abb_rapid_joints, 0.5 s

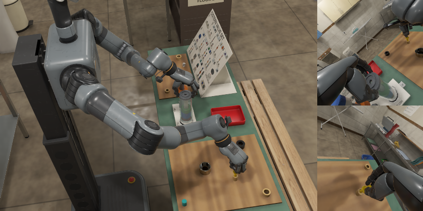R joints 61 64 -94 93 39 -65 118, 619 -351 86, 0 0 -100, 63 -78 0, 4, tips 17 35 124, 24 56 125, 6 55 125, -13 40 67. L joints 27 25 -54 122 6 -92 56, 480 -11 206, 2 -1 -100, -98 19 -2, 49, tips 17 -13 123, 26 -78 125, 6 -79 124, -14 -43 56. Torso joints 778. Base. Camera 283 -1166 1310, 4 71 -70, 99 -14 -8
T_ROB_R: MoveAbsJ [60.7,64.1,-94.2,92.9,39.0,-64.9,117.8], vmax, fine, tool0;
T_ROB_R: g_MoveTo 4.2;
T_ROB_R: Set_thumb [17.1,35.0,123.6];
T_ROB_R: Set_index [24.3,56.1,125.0];
T_ROB_R: Set_middle [5.6,55.3,124.9];
T_ROB_R: Set_ring [-13.1,40.2,66.7];
T_ROB_L: MoveAbsJ [27.1,24.7,-53.7,122.4,5.9,-92.3,56.5], vmax, fine, tool0;
T_ROB_L: g_MoveTo 48.8;
T_ROB_L: Set_thumb [16.6,-13.4,123.2];
T_ROB_L: Set_index [26.4,-78.2,124.6];
T_ROB_L: Set_middle [5.6,-79.1,124.1];
T_ROB_L: Set_ring [-13.6,-43.1,56.0];
Set_torso [777.8];
Set_base [0.0,0.0,0.0];

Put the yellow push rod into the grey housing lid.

T_ROB_R: MoveAbsJ [60.6,64.1,-94.2,92.7,38.9,-64.7,117.8], vmax, fine, tool0;
T_ROB_R: g_MoveTo 0.0;
T_ROB_R: Set_thumb [18.0,46.0,120.1];
T_ROB_R: Set_index [24.1,50.7,123.0];
T_ROB_R: Set_middle [5.6,51.1,122.9];
T_ROB_R: Set_ring [-13.1,40.2,64.2];
T_ROB_L: MoveAbsJ [26.7,24.7,-54.1,121.8,5.4,-91.4,56.6], vmax, fine, tool0;
T_ROB_L: g_MoveTo 33.8;
T_ROB_L: Set_thumb [19.3,-43.1,116.6];
T_ROB_L: Set_index [25.5,-63.6,122.4];
T_ROB_L: Set_middle [5.6,-64.3,120.4];
T_ROB_L: Set_ring [-13.4,-43.2,56.0];
